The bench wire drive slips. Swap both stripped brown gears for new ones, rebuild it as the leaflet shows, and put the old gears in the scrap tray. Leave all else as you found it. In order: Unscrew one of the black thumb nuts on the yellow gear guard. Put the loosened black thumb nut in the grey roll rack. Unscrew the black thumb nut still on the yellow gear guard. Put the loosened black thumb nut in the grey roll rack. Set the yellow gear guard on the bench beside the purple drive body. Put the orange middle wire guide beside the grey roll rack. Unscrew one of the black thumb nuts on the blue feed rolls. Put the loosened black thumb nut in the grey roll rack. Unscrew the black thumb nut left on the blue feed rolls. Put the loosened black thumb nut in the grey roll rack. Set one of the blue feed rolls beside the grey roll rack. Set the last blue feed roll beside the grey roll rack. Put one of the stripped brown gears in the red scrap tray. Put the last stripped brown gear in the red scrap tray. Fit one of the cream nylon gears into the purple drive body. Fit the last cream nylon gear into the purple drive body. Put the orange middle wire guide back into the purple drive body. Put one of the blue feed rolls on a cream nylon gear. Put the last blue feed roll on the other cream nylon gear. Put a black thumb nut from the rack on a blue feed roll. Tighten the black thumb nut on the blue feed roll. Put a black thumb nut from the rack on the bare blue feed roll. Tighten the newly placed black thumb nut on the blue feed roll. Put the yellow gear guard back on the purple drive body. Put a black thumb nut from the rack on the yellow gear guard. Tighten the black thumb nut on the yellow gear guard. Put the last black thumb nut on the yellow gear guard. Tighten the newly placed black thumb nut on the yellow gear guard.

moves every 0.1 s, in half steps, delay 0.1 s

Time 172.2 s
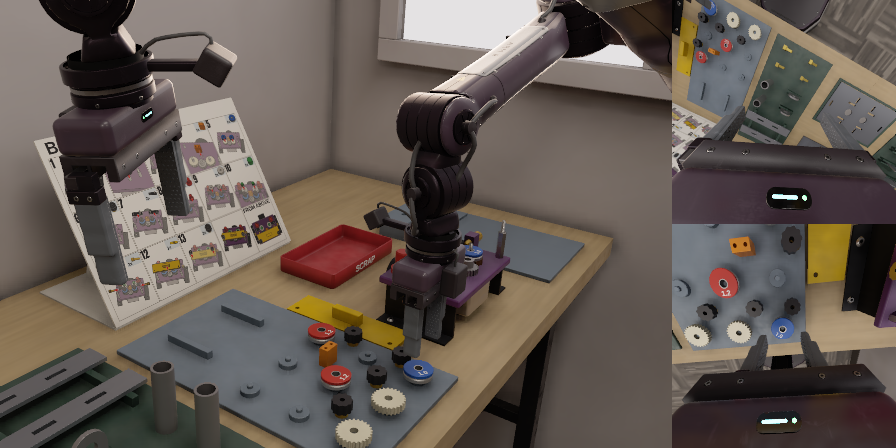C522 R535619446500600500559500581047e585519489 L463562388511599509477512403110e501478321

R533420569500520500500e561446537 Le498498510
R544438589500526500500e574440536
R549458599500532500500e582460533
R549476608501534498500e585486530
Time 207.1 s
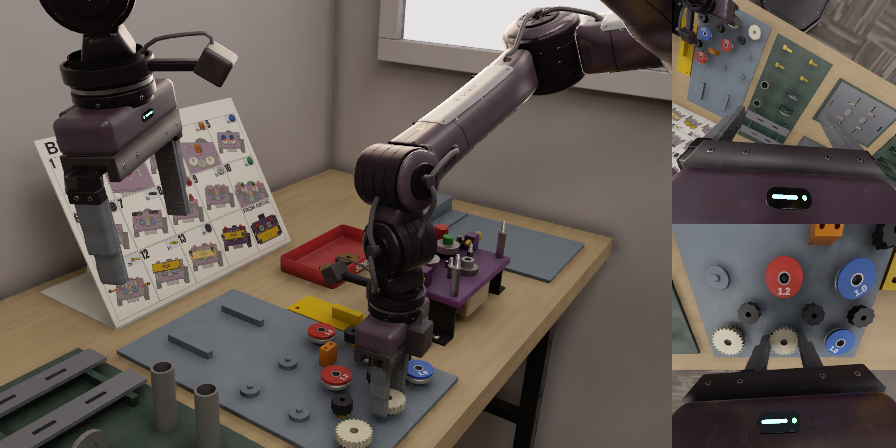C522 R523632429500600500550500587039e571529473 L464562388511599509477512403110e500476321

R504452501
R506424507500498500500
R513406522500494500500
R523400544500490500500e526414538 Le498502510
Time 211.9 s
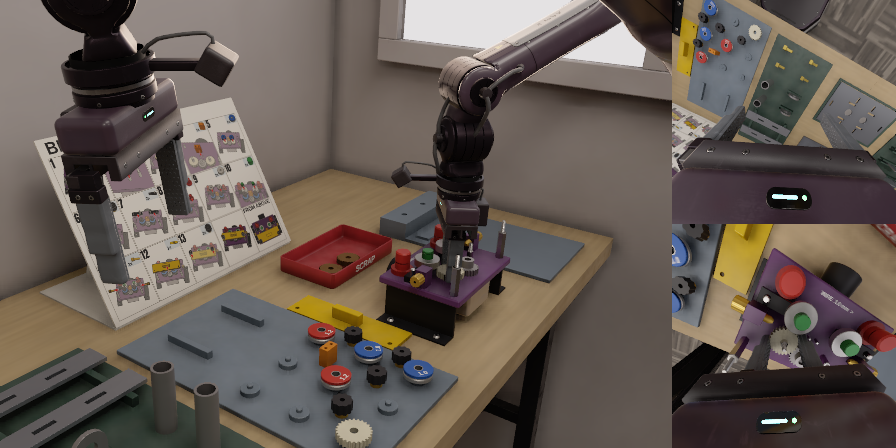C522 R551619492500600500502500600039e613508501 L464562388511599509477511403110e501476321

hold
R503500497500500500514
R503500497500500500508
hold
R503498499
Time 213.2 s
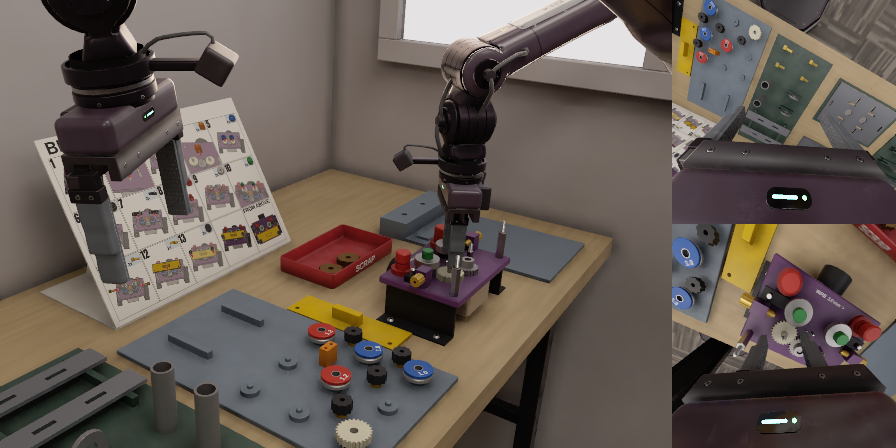C522 R551610492500600500502500600047e615505502 L464562388511599509477511403110e501476321

R483452463500504500500
R470470434500508500500
R457482408500512500500
R451494390501516498500e410496471
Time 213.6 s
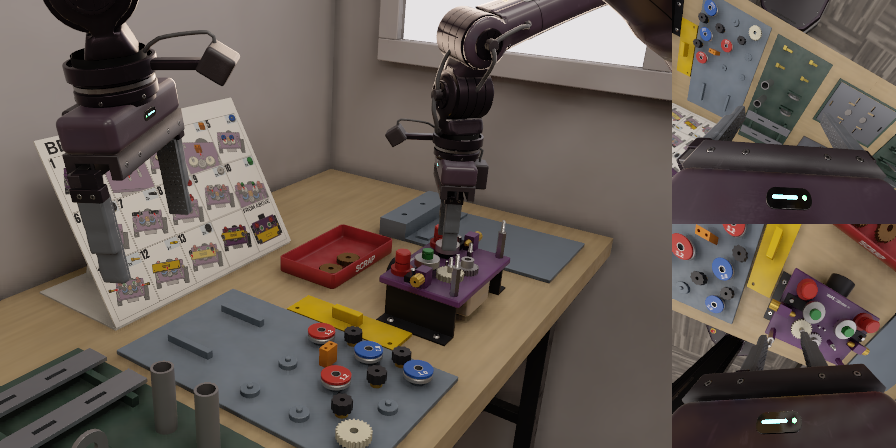C522 R545600481499600500507500600047e613501501 L464562388511599509477511403110e501476322

R446498382500520500500
R445498383500524500500
R446496388500526500500
R448500389500526500500e410506440
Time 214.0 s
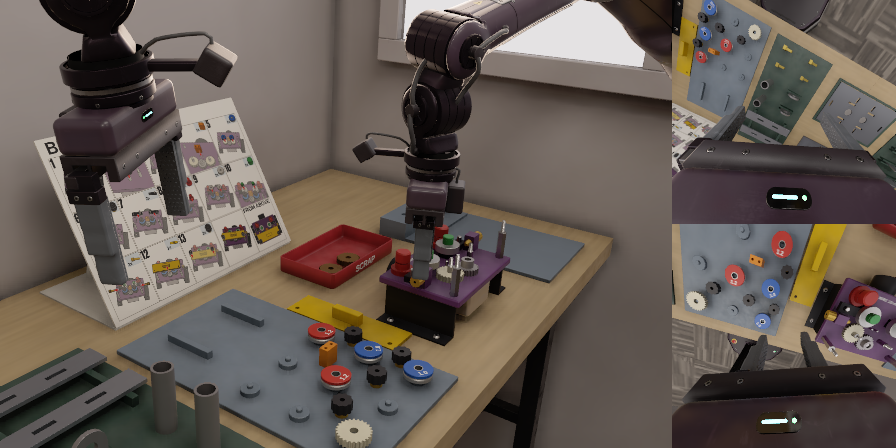C522 R533600455500600501523499597047e593502493 L463562388511599509477511403110e501477321

R449506389499526502500e412496428
R449514391499526502500e417510422
R447526395500526500500e424532420
R452544403500524500500e433546419
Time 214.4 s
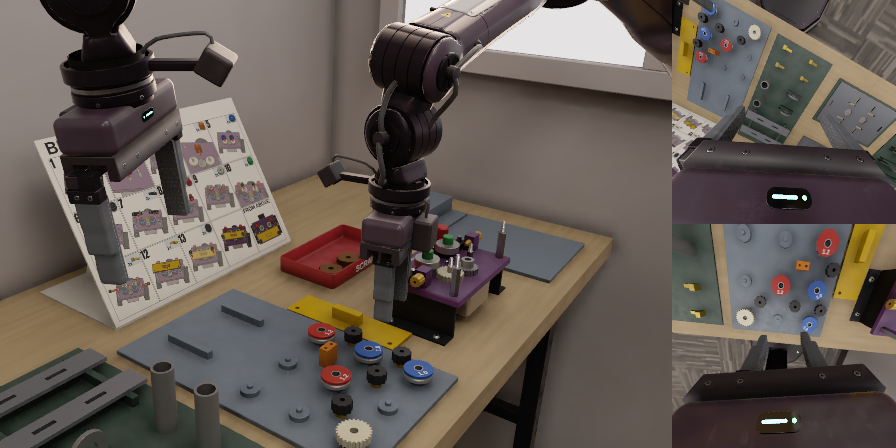C522 R519603428501600501545499590047e569505473 L464562388511599509477512403110e501476321

R458560416499520502500e445554422
R472576441499516502500e464558434
R484582464499512502500
R496566483499508502500
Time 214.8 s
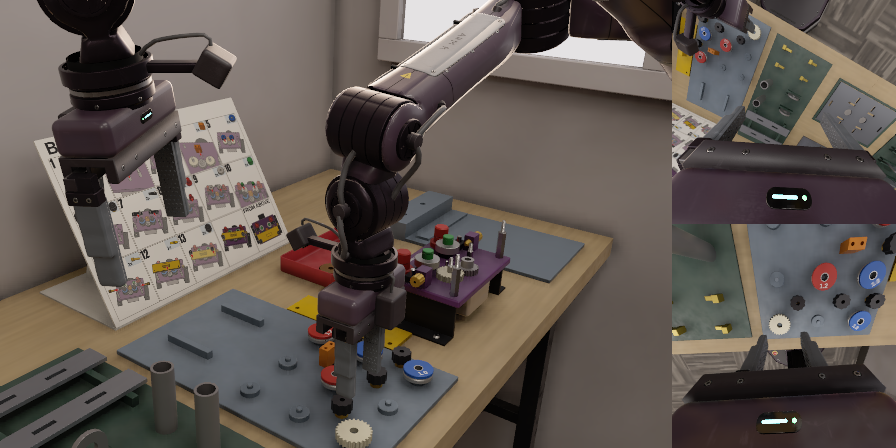C522 R512617414501600500555499583047e561514460 L463562388511599509477512403110e501476322

R503544497499504502500
R506524502
R506512502
R504506501
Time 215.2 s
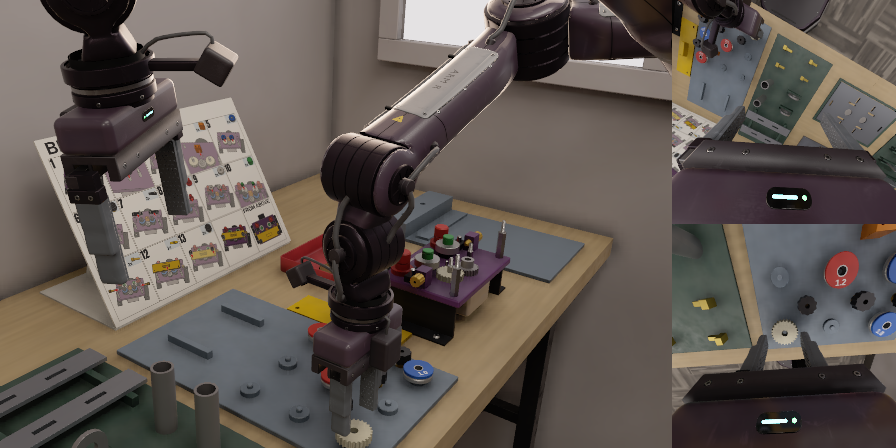C522 R512626412500600500557500582047e560522456 L464562388511599509477511403110e501476322

R503504499
R503502499
R504500501
hold
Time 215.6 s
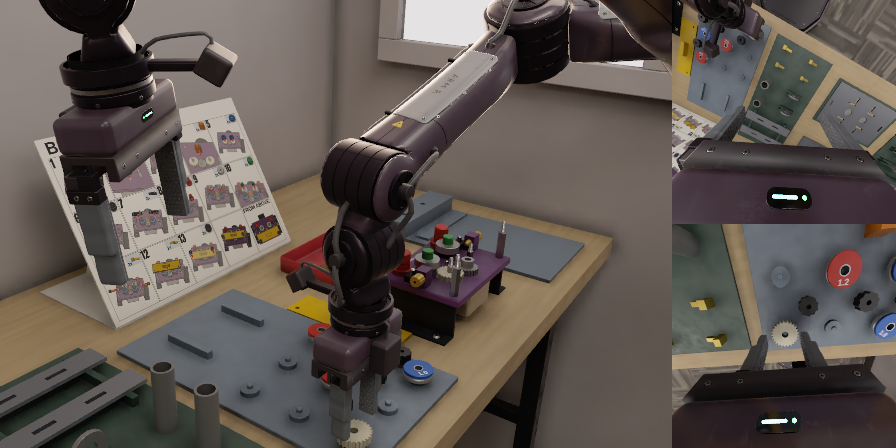C522 R512627412500600500557500582047e560522456 L464562388511599509477512403110e501476322

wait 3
R504498501
hold
R504498501
hold
hold
R502506501500502500500
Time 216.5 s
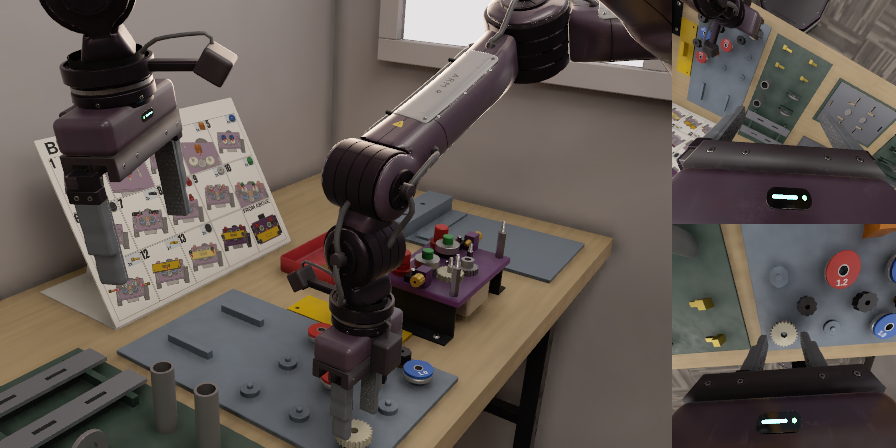C522 R512627413500600500557500582047e560522456 L464562388511599509477512403110e501476322

R501514503500504500500
R503518503
R504516501
R502510501
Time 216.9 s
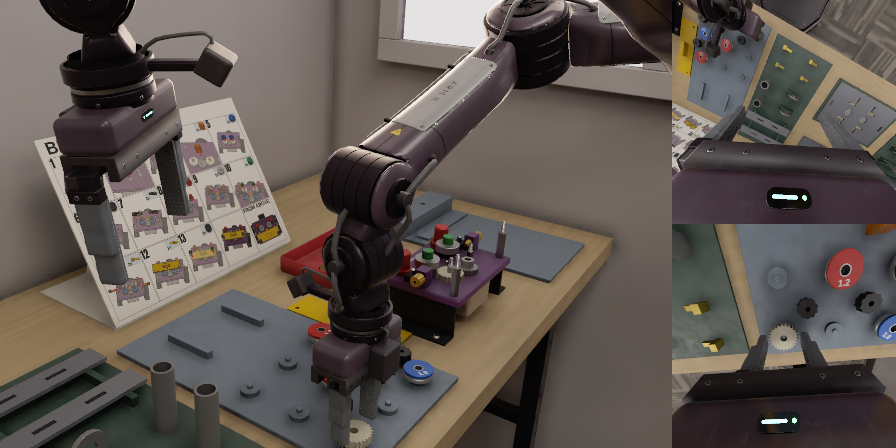C522 R512630413500600500559500581047e560524456 L464562388511599509477512403110e501476322

R504506501
R504502501
hold
hold
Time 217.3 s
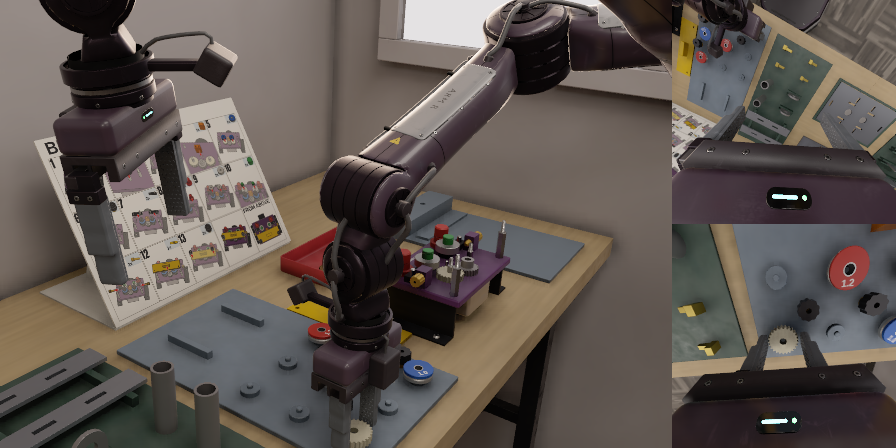C522 R512632413500600500559500581047e560525455 L464562388511599509477512403110e501476322

hold
R504498501500500500486
hold
hold
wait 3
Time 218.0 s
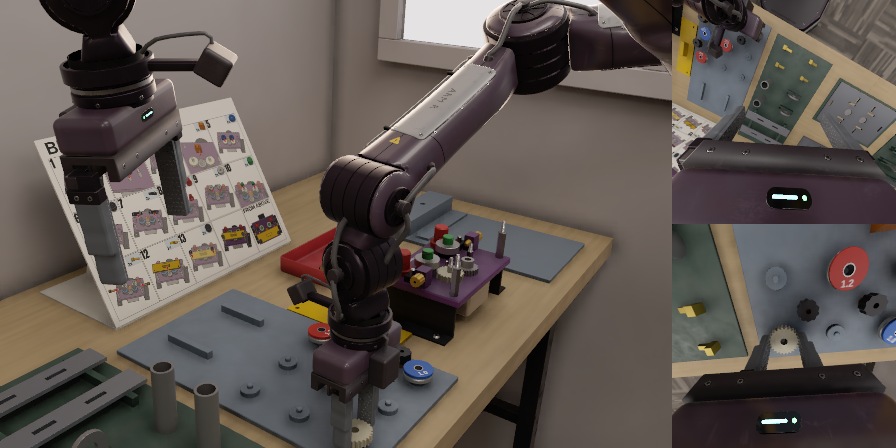C522 R512632413500600500559500581039e560525455 L464562388511599509477512403110e501476322

R504488500
R504472500
R505448504
R508422507500502500500
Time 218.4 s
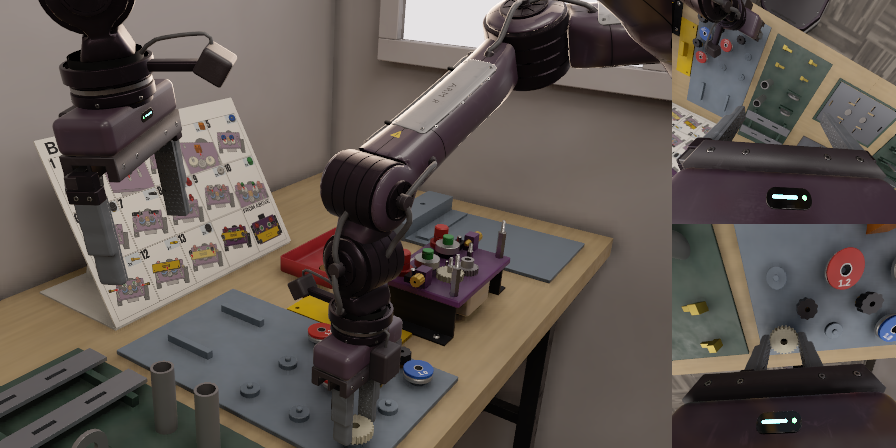C522 R512629413500600500559500581039e561524456 L463562388511599509477512403110e501476322

R517410522500506500500
R532410545500508500500e525442557
R547424571500510500500e542434568
R558444588501512498500
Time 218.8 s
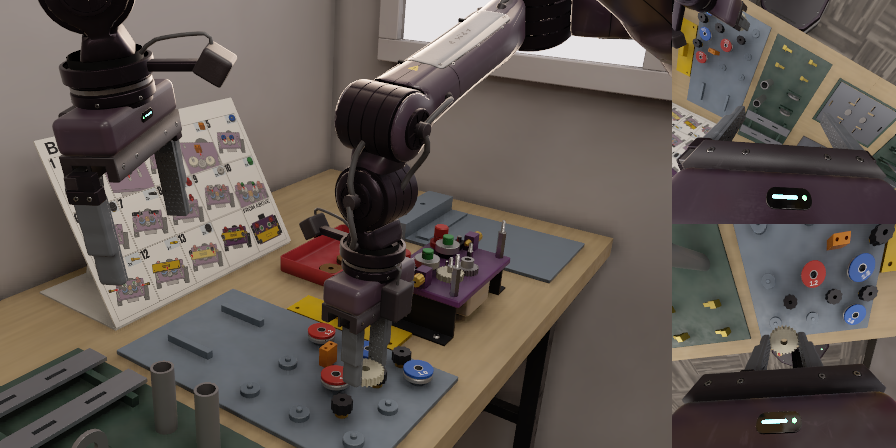C522 R515611418499600500562500579039e564512466 L463562388511599509477512403110e501476322

R559462599499518497500
R557478605498522499500
R559488612500524500500
R561492617501524498500
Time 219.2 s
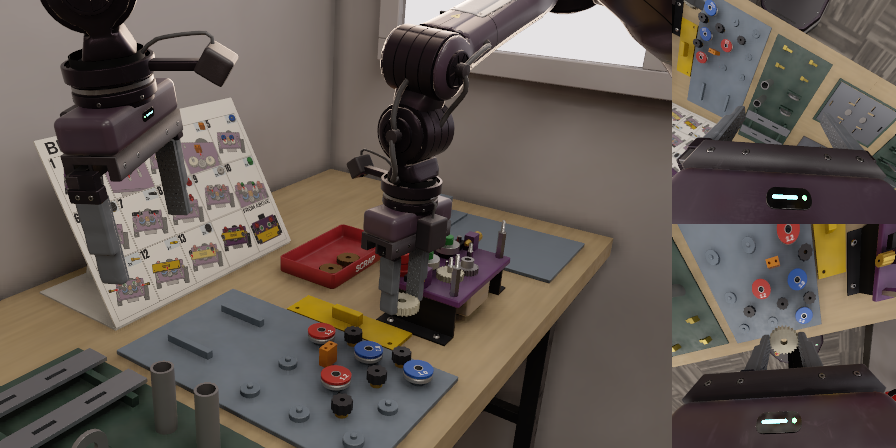C522 R529601443499600500573501568039e585504488 L464562388511599509477512403110e501476321

R561494617501526498500e589490553
R561498612500526500500e587492541
R561500611500524500500
R561500612500522500500
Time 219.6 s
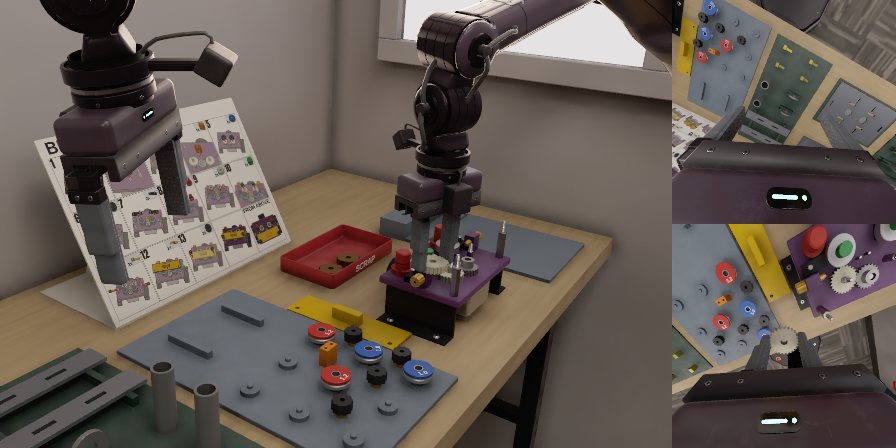C522 R540601466500600500584500554039e601503497 L464562388511599509477512403110e501477321

R562500613502520501500
R562502613503518499500
R557508605501514498500e555504507
R546520589500510500500e542508504
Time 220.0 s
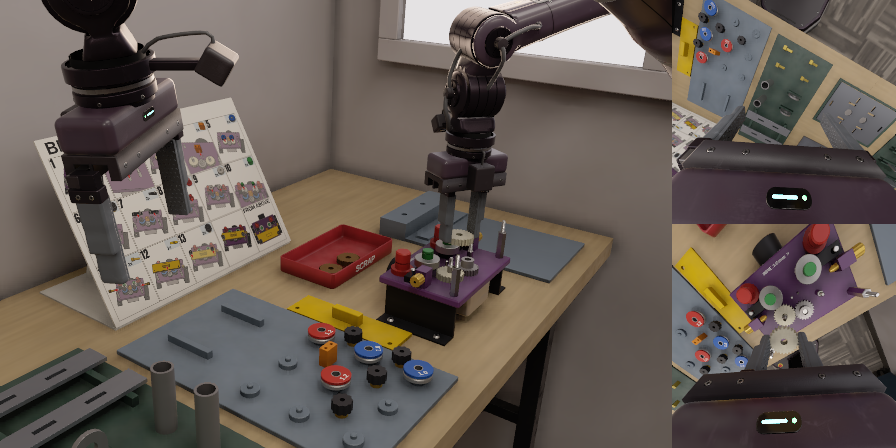C522 R554601491500600500591500540039e621504502 L464562388511599509477512403110e501477321

R530528564502506501500e525520503
R518528535e506518502
R507520514e491506501
R504512501
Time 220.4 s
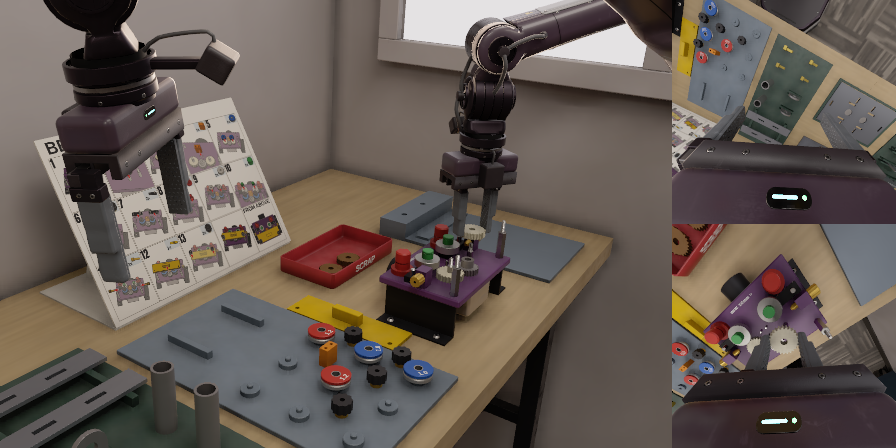C522 R561607506500600500593500536039e629507503 L464562388511599509477511403110e501476322

R503506497
R504504495
R503502497
hold
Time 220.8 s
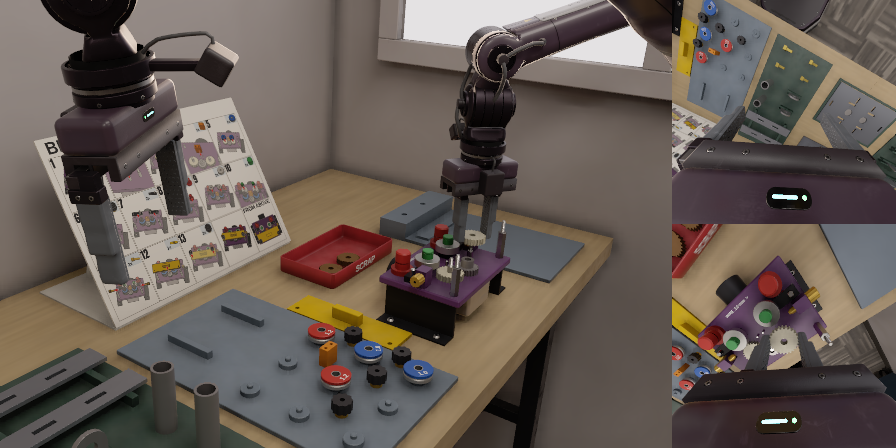C522 R561609507500600500593500536039e628508503 L464562388511599509477511403110e500476321

hold
hold
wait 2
R500498496
hold
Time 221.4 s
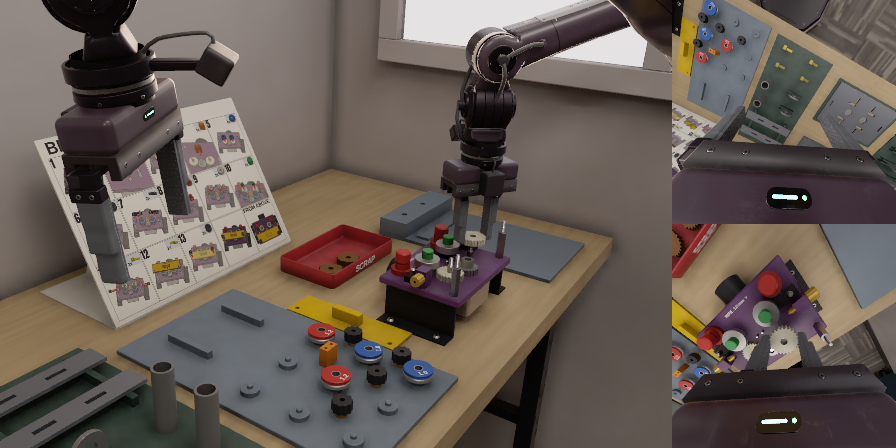C522 R561609507500600500593500536039e628508503 L464562388511599509477511403110e500476321

hold
hold
R503500499
R503504499
R502508501
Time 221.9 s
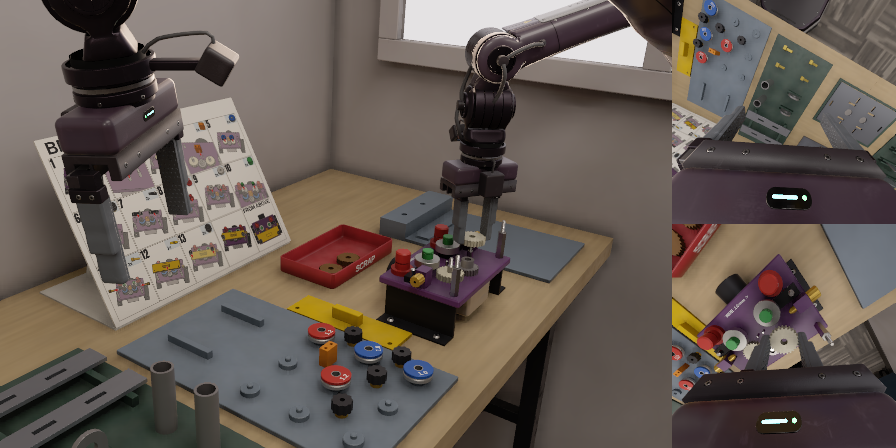C522 R561610507500600500593500536039e628508503 L464562388511599509477511403110e500476321

R502510501
R501510498
R501508498
R501508498
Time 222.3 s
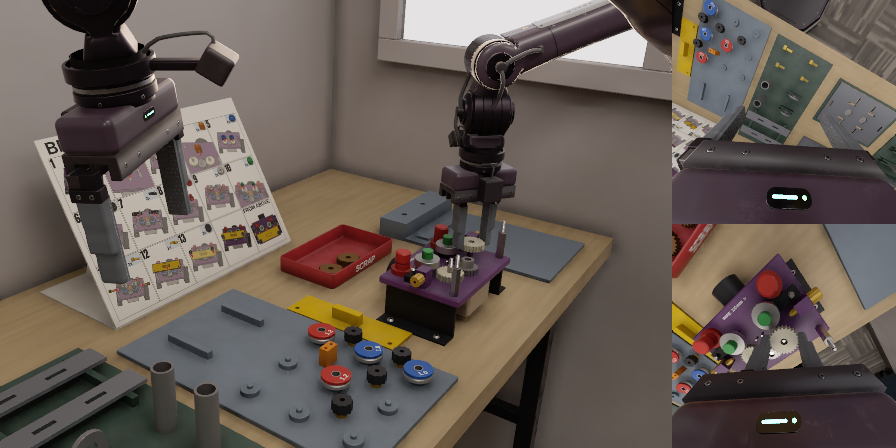C522 R561612507500600500593500536039e627509503 L464562388511599509477511403110e500476321

R501508498
R503510499
R503510499
R501512498
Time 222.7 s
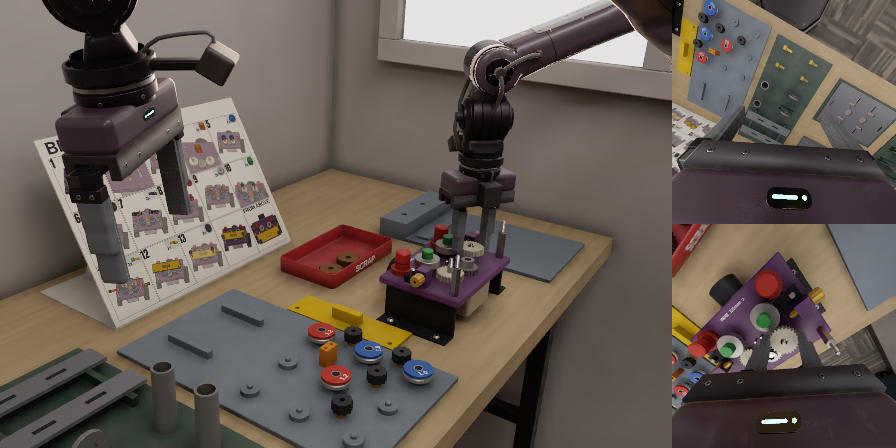C522 R561614507500600500593500536039e627509503 L464562388511599509477511403110e500476321

R501510498
R503508499
R503508499
R503508499
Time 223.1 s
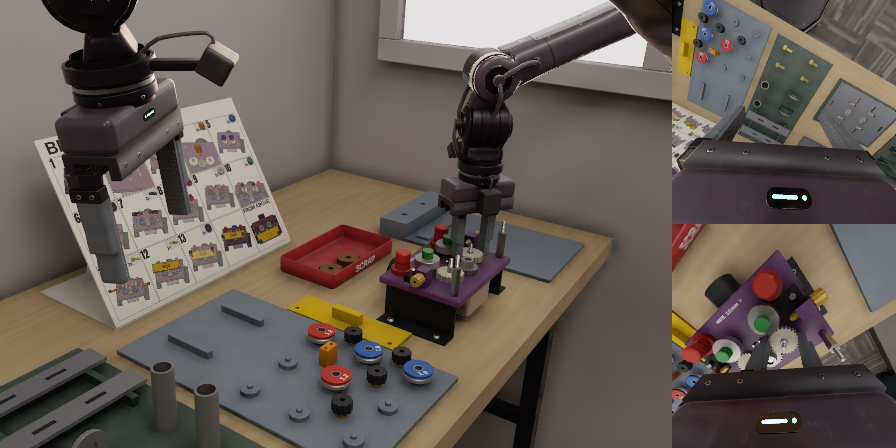C522 R561617507500600500593500536039e626511503 L464562388511599509477511403110e500476321

R503508499
R500506500
hold
hold
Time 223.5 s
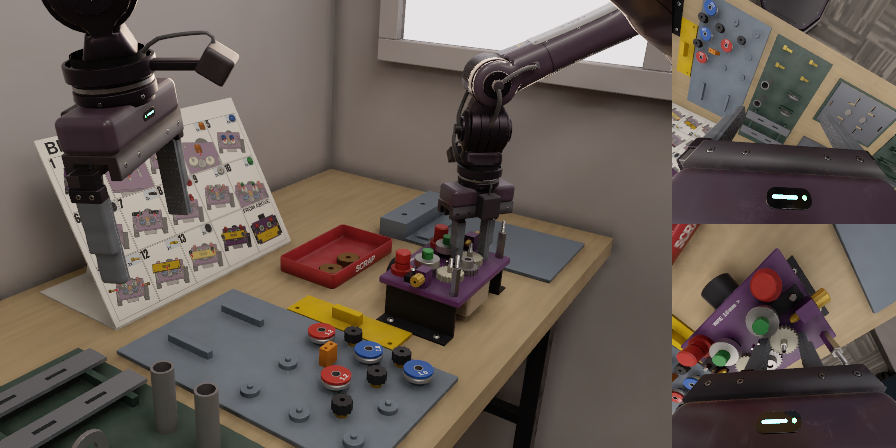C522 R561619507500600500593500536039e625511503 L464562388511599509477511403110e500476321

R503498499
hold
hold
hold
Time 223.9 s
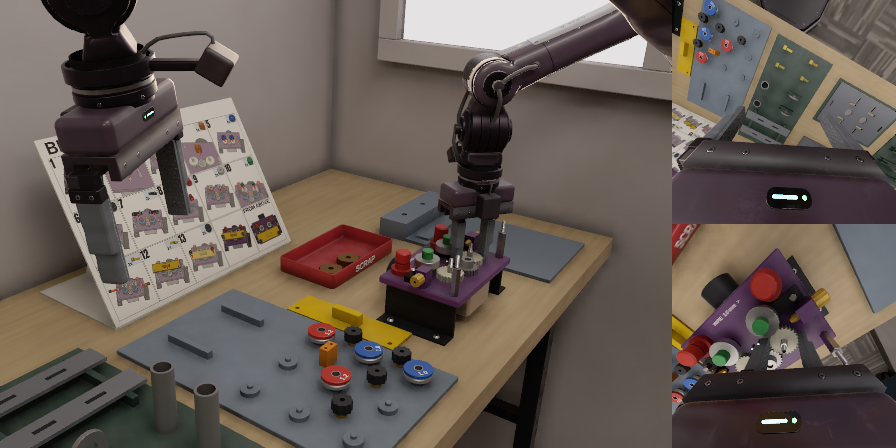C522 R561619507500600500593500536039e626511503 L464562388511599509477511403110e500476322

R501498498500500500514
hold
R501494498
R503482499
R503462499500500500503
R498440499499500502487
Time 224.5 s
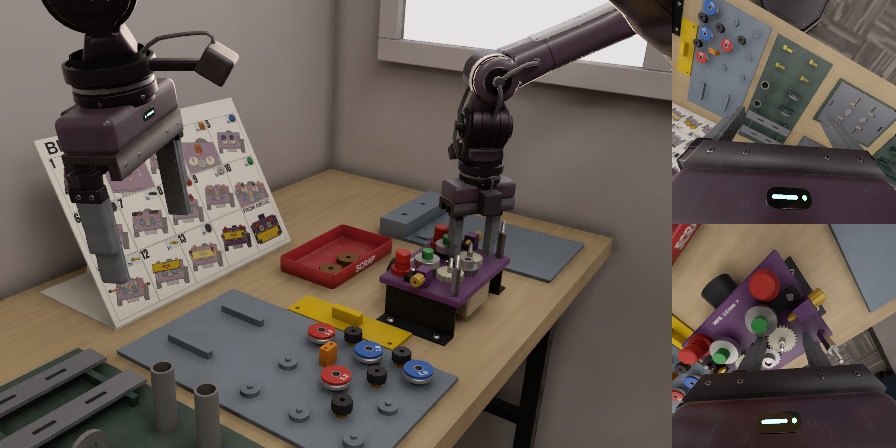C522 R561615507500600500593500536053e627510503 L464562388511599509477511403110e500476321

R497434492500502500500
R484448476500506500500
R464466460500512500500
R439482441500518500500
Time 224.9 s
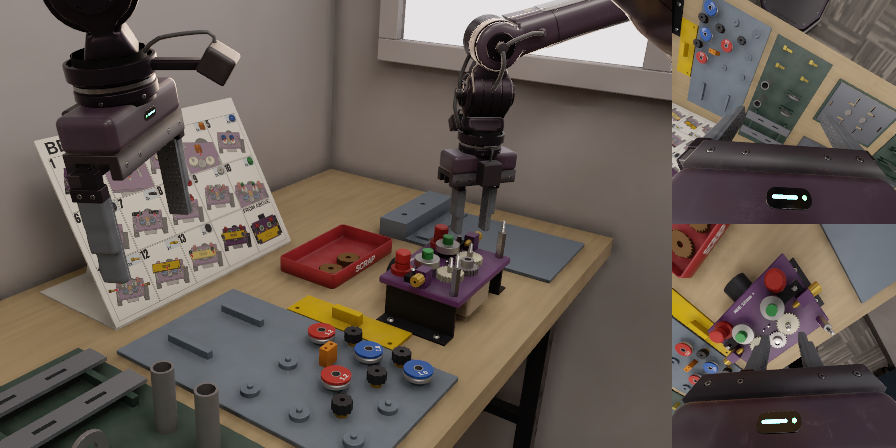C522 R559604504500600500595500532040e628507503 L464562388511599509477511403110e500476321

R423492428500526500500e414498489
R412494419500534500500e396500480
R407494414500542500500e391498471
R409498410500548500500e392496463
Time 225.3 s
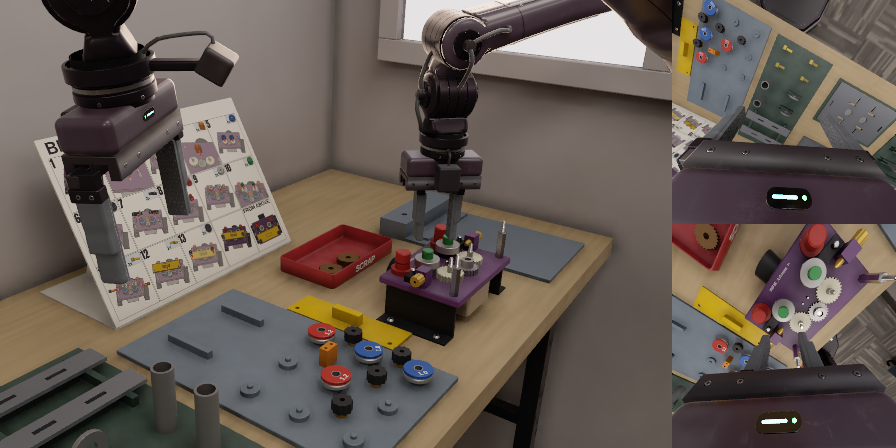C522 R540602488500600500599500510040e611506501 L464562388511599509477511403110e501476322

R413504411500550500500e394506453
R412508413500550500500e396508443
R413518416499550502500e398512431
R416532424501546503500
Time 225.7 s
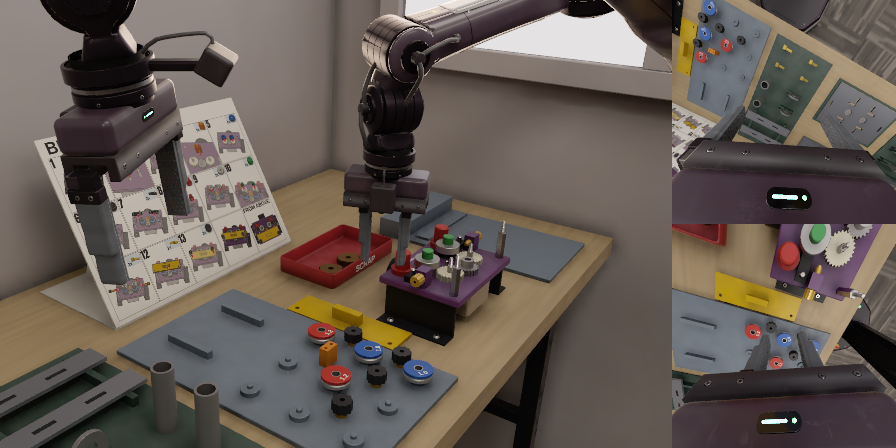C522 R517604466500600500595500468040e583507487 L464562388511599509477511403110e500476321

R427548434500538500500
R446564451500530500500
R470568468499522502500
R488558487499514502500
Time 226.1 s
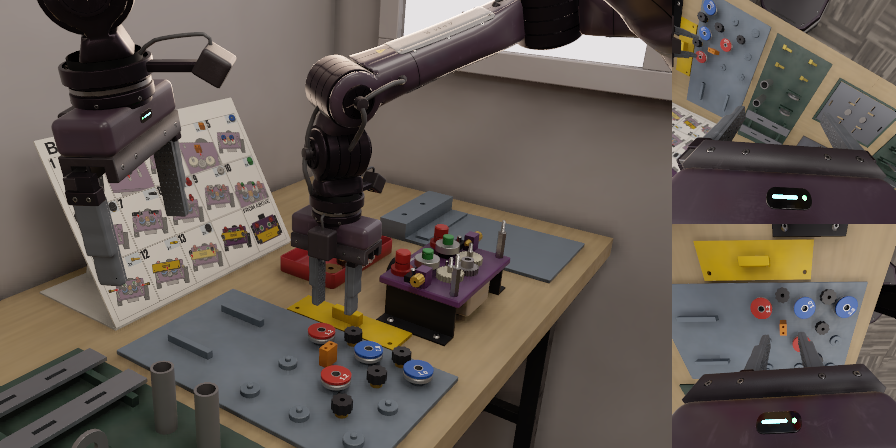C522 R505616454501600500585499447040e571515475 L463562388511599509477512403110e500476321

R501540498501508503500
R504522500501504503500
R506510502
R504506501
